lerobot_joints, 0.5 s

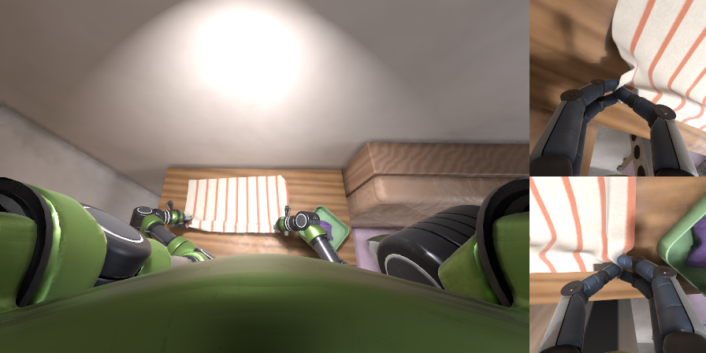R joints -22 -30 103 42 -61 95, 231 -92 873, 2 0 -100, -2 -100 0, 0, tips 0 -5 142, 12 8 144, -12 7 144. L joints 58 -11 90 31 -104 50, 260 401 877, 2 0 -100, 31 -95 1, 0, tips 0 6 142, 12 -6 144, -12 -6 144. Torso joints 838. Base. Head 0 66. Camera 90 0 1821, 41 0 -91, 0 -100 0
{"right_j1.pos": -21.6, "right_j2.pos": -30.5, "right_j3.pos": 102.5, "right_j4.pos": 42.3, "right_j5.pos": -61.0, "right_j6.pos": 94.6, "right_grip.pos": 0, "right_thumb_x.pos": 0.0, "right_thumb_y.pos": -4.6, "right_thumb_z.pos": 141.7, "right_index_x.pos": 11.5, "right_index_y.pos": 7.7, "right_index_z.pos": 144.0, "right_middle_x.pos": -11.5, "right_middle_y.pos": 7.0, "right_middle_z.pos": 144.5, "left_j1.pos": 58.3, "left_j2.pos": -11.3, "left_j3.pos": 89.7, "left_j4.pos": 31.4, "left_j5.pos": -104.4, "left_j6.pos": 50.1, "left_grip.pos": 0, "left_thumb_x.pos": 0.0, "left_thumb_y.pos": 5.9, "left_thumb_z.pos": 141.8, "left_index_x.pos": 11.5, "left_index_y.pos": -6.4, "left_index_z.pos": 144.0, "left_middle_x.pos": -11.5, "left_middle_y.pos": -6.0, "left_middle_z.pos": 143.7, "t1.pos": 838.2, "forward.pos": 0.0, "left.pos": 0.0, "turn_left.pos": 0.0, "pan.pos": 0.0, "tilt.pos": 66.0}

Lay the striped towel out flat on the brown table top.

{"right_j1.pos": -25.3, "right_j2.pos": -32.0, "right_j3.pos": 99.5, "right_j4.pos": 43.9, "right_j5.pos": -56.3, "right_j6.pos": 93.8, "right_grip.pos": 0, "right_thumb_x.pos": 0.0, "right_thumb_y.pos": 10.1, "right_thumb_z.pos": 133.7, "right_index_x.pos": 11.5, "right_index_y.pos": -4.9, "right_index_z.pos": 138.1, "right_middle_x.pos": -11.5, "right_middle_y.pos": -6.1, "right_middle_z.pos": 138.4, "left_j1.pos": 61.4, "left_j2.pos": -11.7, "left_j3.pos": 86.4, "left_j4.pos": 28.1, "left_j5.pos": -103.2, "left_j6.pos": 45.2, "left_grip.pos": 0, "left_thumb_x.pos": 0.0, "left_thumb_y.pos": -9.2, "left_thumb_z.pos": 133.4, "left_index_x.pos": 11.5, "left_index_y.pos": 6.1, "left_index_z.pos": 138.1, "left_middle_x.pos": -11.5, "left_middle_y.pos": 4.9, "left_middle_z.pos": 138.9, "t1.pos": 838.2, "forward.pos": 0.0, "left.pos": 0.0, "turn_left.pos": 0.0, "pan.pos": 0.1, "tilt.pos": 65.9}
